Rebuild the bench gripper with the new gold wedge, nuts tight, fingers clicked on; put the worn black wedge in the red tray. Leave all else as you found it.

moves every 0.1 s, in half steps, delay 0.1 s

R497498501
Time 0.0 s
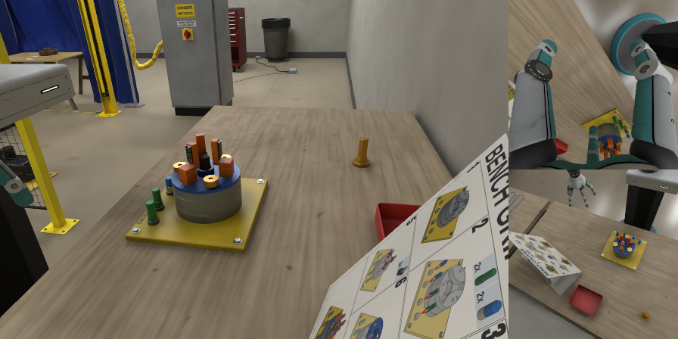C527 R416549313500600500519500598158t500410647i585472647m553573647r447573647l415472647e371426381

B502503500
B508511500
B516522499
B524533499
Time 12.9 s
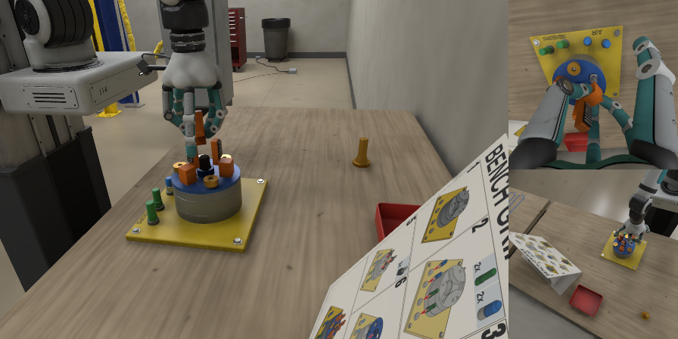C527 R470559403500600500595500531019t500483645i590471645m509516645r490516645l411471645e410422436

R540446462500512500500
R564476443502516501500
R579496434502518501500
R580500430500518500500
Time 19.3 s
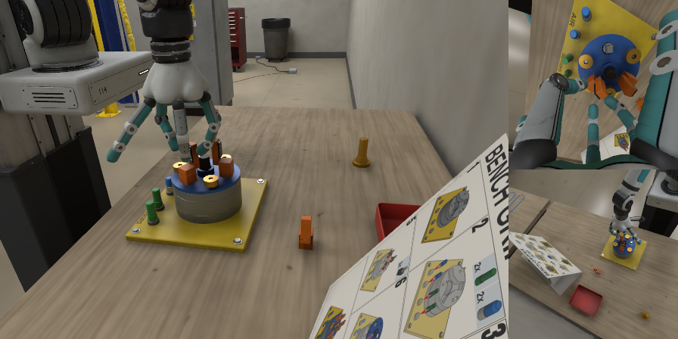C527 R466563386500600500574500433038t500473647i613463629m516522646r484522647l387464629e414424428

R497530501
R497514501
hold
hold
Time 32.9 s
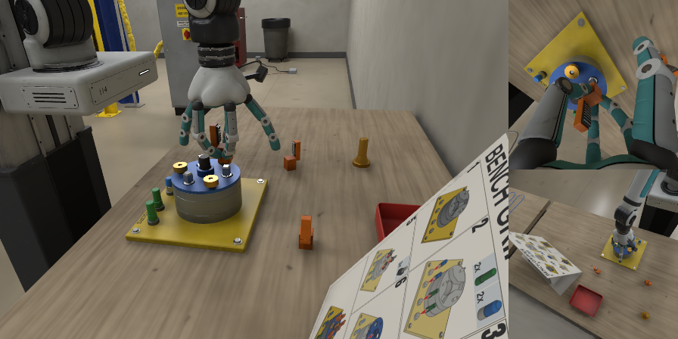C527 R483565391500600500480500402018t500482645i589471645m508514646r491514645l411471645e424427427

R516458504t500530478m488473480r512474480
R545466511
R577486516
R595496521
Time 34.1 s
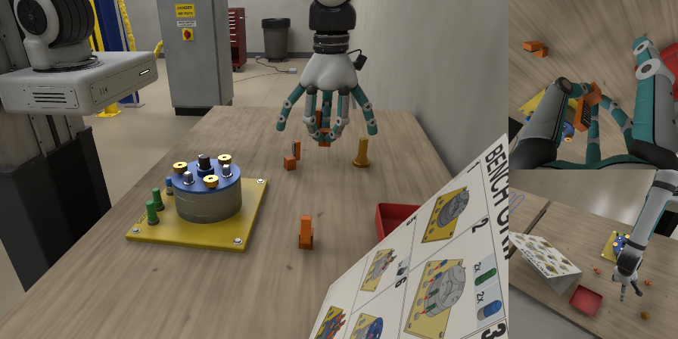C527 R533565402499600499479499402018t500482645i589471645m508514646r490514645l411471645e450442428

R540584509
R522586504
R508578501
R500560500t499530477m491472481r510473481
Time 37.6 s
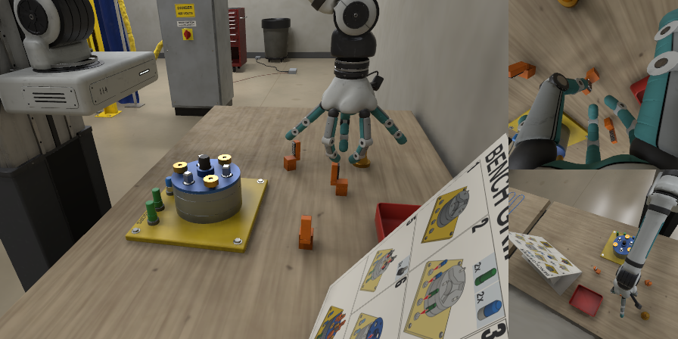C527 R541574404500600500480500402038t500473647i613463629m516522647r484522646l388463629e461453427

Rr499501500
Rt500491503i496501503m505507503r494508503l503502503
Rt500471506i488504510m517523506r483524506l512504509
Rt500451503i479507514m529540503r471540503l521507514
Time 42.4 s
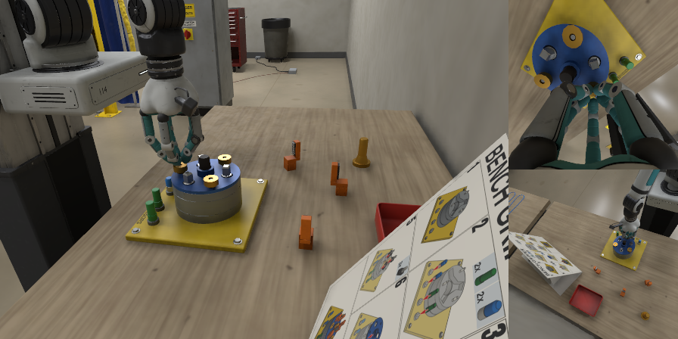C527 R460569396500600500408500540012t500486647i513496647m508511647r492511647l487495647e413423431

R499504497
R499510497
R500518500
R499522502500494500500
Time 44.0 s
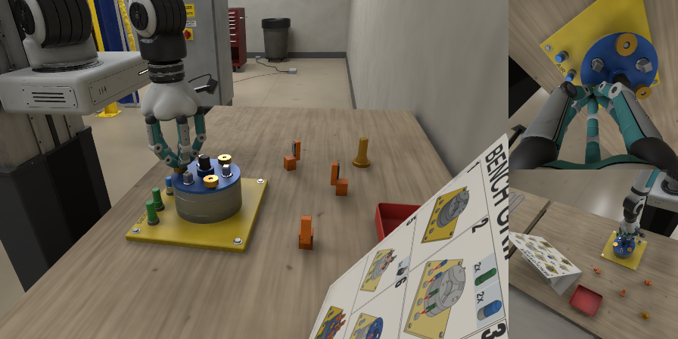C527 R460571396500600500499500400011t500486647i512496646m508511646r491510646l487495646e415424430

R496520499500398500500i501498502
R498520499501398503500
R498520499499398502500i502497501l497502502
R498520499500396500500m500500499r501505502
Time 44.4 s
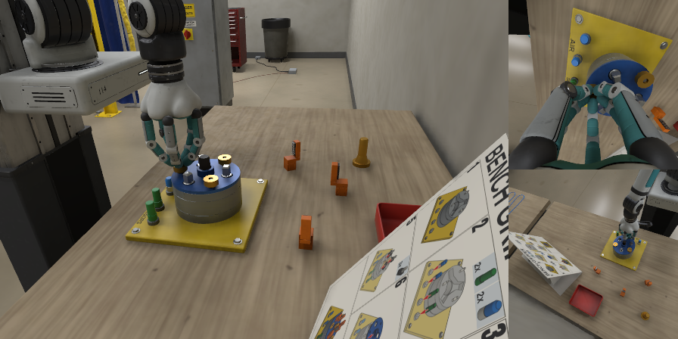C527 R460571396500600500570500428011t500486647i512496646m508512647r491510646l487495646e415424430

R498520499502396501500i502497502
R498518499501398503500
R498518499499398502500r500506503l496502503
R498520499500398500500
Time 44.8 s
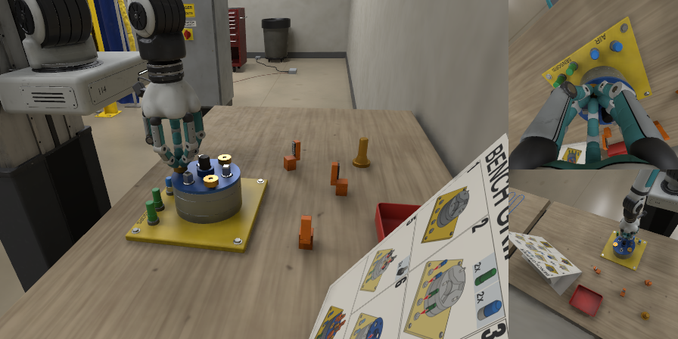C527 R460571396500600500600500508011t500486647i513496646m508512646r492510646l488496646e415424430

R498520499500398500500l495502503
R500520500500398500500
R500520500502398501500r499506502l494501502
R500520500501398503500
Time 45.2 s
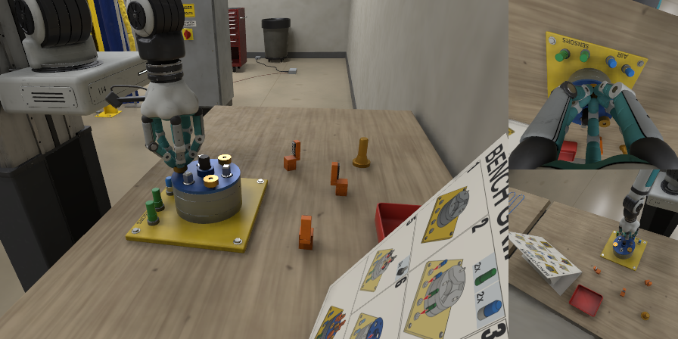C527 R460571396501600500566500575011t500486647i513496647m509512647r493511647l488496646e415424430

R499520502499396502500l493501502
R499520502500396500500i502496502m500499500r499506503
R500520500500398500500
R500518500500398500500r499507503
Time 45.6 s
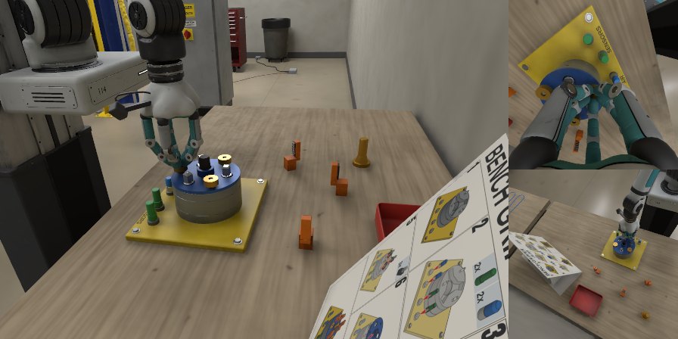C527 R460571396500600500493500600012t500486647i513496646m509512647r492511646l487496646e415424430

R499518502500398500500
R497518501502408501500i502495502r498507503l493500503
R497518501502444501500
hold
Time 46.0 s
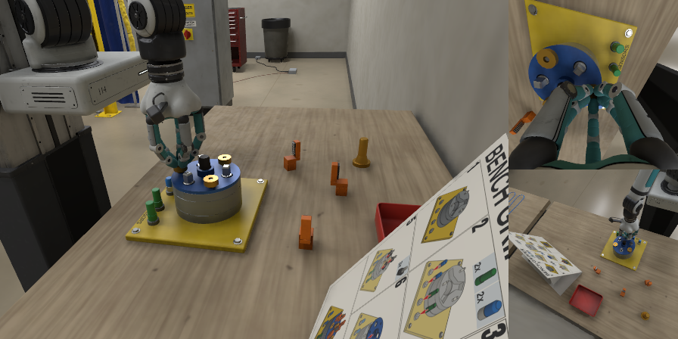C527 R460571396500600500438500579012t500486647i513496646m509512647r492511646l487497646e415424430

Ri503495503
hold
R499516502r498507504l493499504
R499506502
R497496501500508500500i504494503
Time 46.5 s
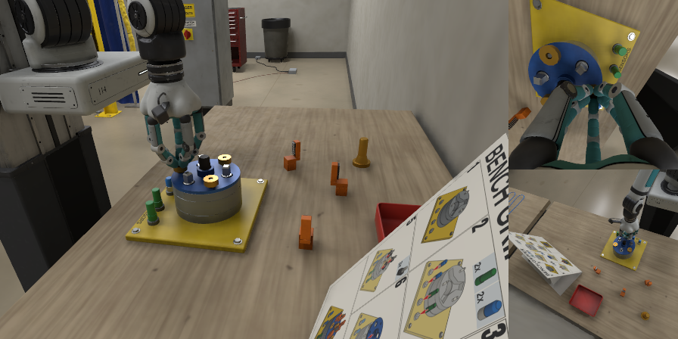C527 R460571396500600500436500577012t500486647i513495647m509512647r492512647l486497647e415424430

R497496501500546500500l494498503
R497498501500584500500i500501499r499501500l502499499
R500500500500598500500i498504498r501496498l505500497
R500500500500600500500r501494497l505500497
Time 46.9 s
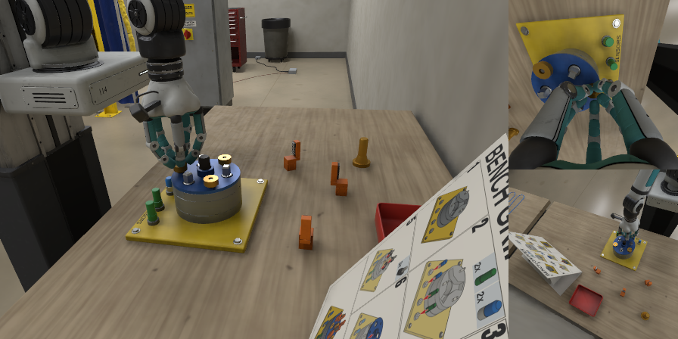C527 R460570396500600500474500597015t500486647i515492648m509511647r491517649l482495649e414424431

R498500499500602500500
R498500499500602500500
R498500499500600500500
R498500499500600500500
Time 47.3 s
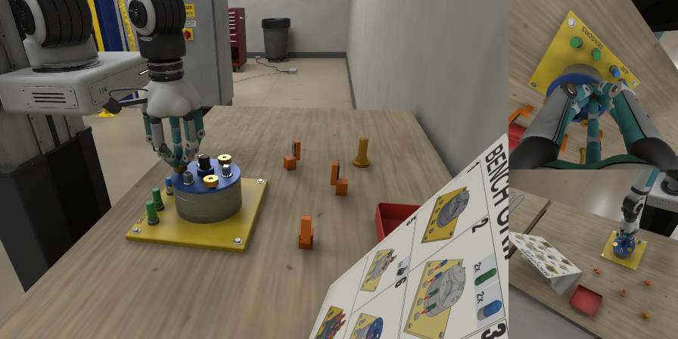C527 R460570396500600500558500581012t500486647i514495647m509511647r491512647l486495647e414424430

R498500499500600500500
R498500499500600500500
R500498500500602500500
R500498500501602498500
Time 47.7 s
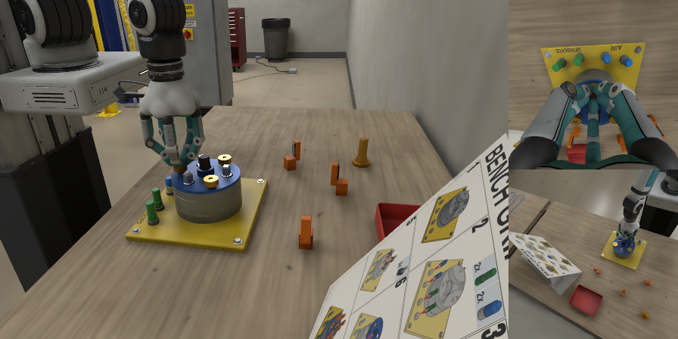C527 R460570396500600500596500527012t500486647i514495647m509511647r491512647l486495647e414424430

R498500499501600498500
R498500499500600500500
R498500499500600500500
R498500499500600500500
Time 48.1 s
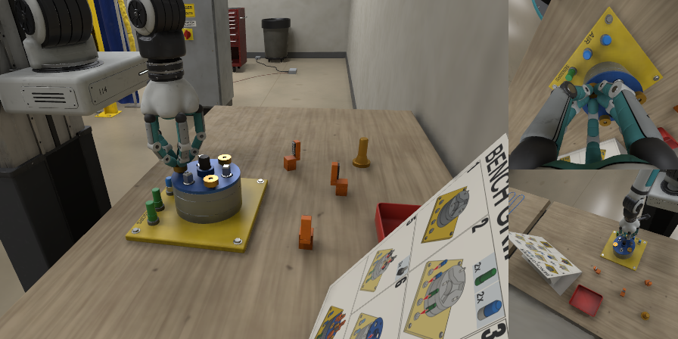C527 R460570396500600500582500443012t500486647i514495647m509511647r491512647l486495647e414424430

R497500501500602500500
R499500502500602500500
R498498499500600500500
R499498497500600500500
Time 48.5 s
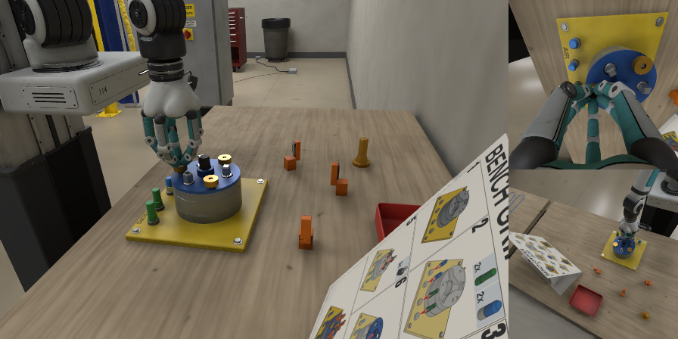C527 R460570396500600500518500402012t500486647i514495647m509511647r491512647l486495647e414424430

R498500499501602498500
R498500499501602498500
R498498499500600500500
R500498500500600500500
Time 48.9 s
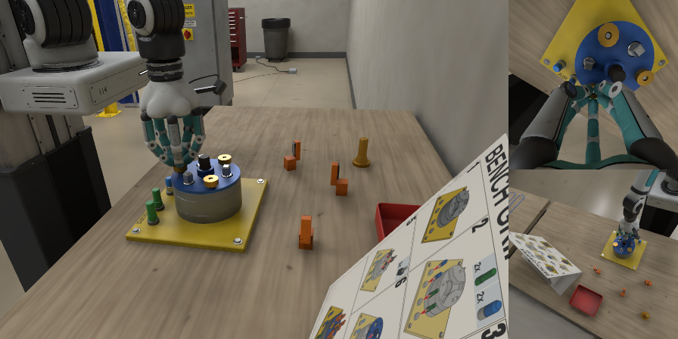C527 R460570396500600500444500417012t500486647i514495647m509511647r491512647l486495647e414424430

R500500500500600500500
R498500499500600500500
R498500499500600500500
R497500501500602500500
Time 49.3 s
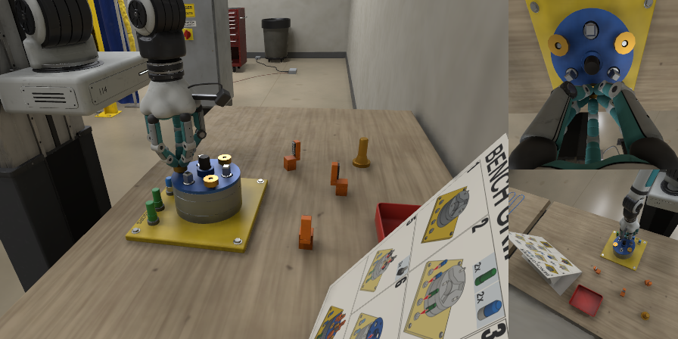C527 R460570396500600500404500471012t500486647i514495647m509511647r491512647l486495647e414424430

R497498501500602500500
R498500499500588500500
R498508499500548500500
R500512500500500500500
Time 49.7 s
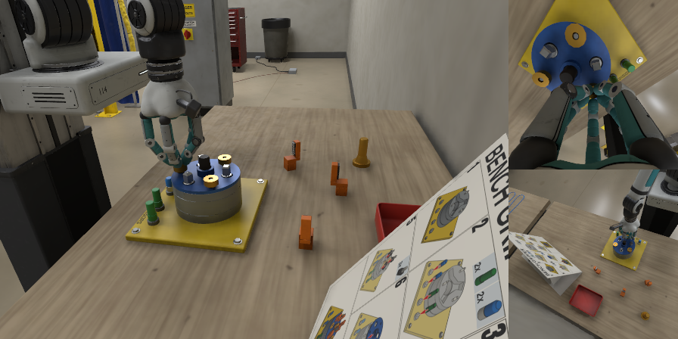C527 R460571396500600500408500540012t500486647i514495647m509511646r491512647l486495646e415424430

R500510500500450500500
R500508500500414500500
R498508499500398500500l500502501
R498508499500396500500
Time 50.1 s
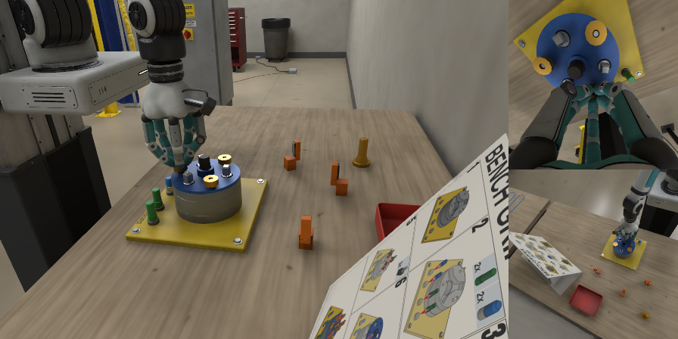C527 R460571396500600500401500487012t500486647i514495647m507512646r491512647l487494646e415424430

R498508499500396500500m501499501
R498508499500396500500m501499501l499503501
R498508499500396500500i498501499
R498510499500396500500m502499501
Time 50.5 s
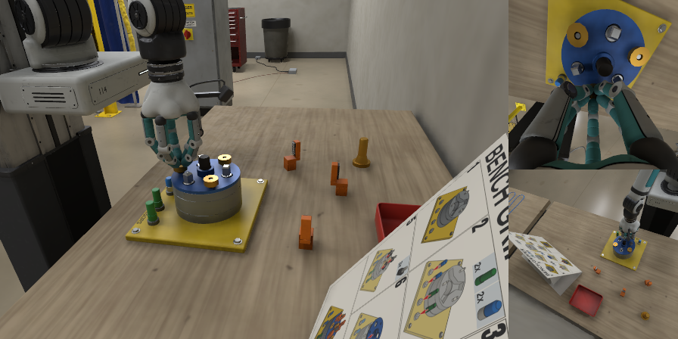C527 R460571396500600500439500421012t500486647i514495647m507512646r491512647l487494646e415424430

R498510499500396500500i499501499
R498510499500396500500l499504501
R500510500502398501500i498501499m502499501
R500510500502398501500
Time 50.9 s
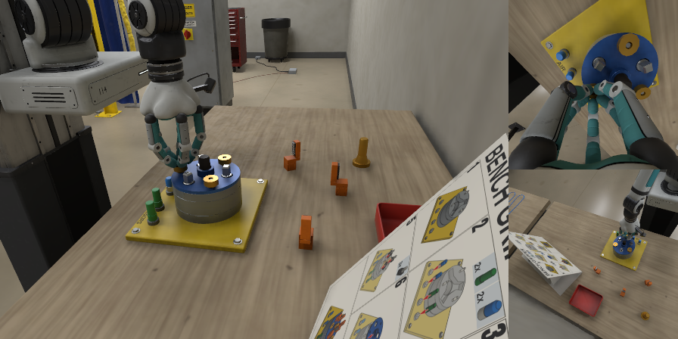C527 R460571396500600500512500401012t500486647i514495647m507512647r491512647l487495647e415424430

R498510499500396500500
R498510499500396500500m503499501
R498510499502396501500l498504501
R498510499502396501500m503499500l498504500
